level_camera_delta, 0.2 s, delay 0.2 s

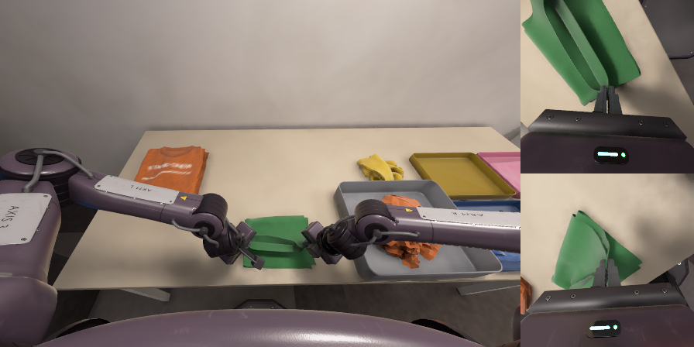R 156 619 212, -20 94 27, 63 34 -70, 3. L -47 621 213, 20 94 28, -62 34 -70, 2. Base. Head 0 50. Camera 681, 0 77 64, 100 0 0

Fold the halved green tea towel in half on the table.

R498510490502499496499 L501508487502501505499 B500500500
